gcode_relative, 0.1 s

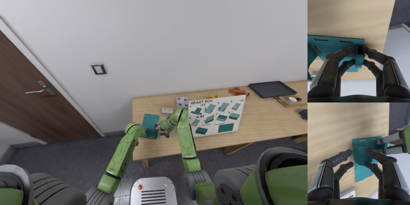R 439 -63 71, 9 44 -89, 19 87 45, 29, tips 18 -23 147, 18 22 146, -18 22 147, -18 -22 146. L 466 74 26, 42 -6 -91, 15 99 0, 13, tips 18 17 145, 18 -12 146, -18 -14 145, -18 15 146. Base. Head -3 49. Camera 110 -5 776, 65 -4 -76, -6 -100 0

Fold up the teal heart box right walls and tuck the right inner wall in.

T1 G91 G1 X1.0 Y4.2 Z-3.4 A-0.3 B0.1 C0.0 S28.5
T2 G91 G1 X0.0 Y0.0 Z0.0 A0.0 B0.0 C0.0 S0.0
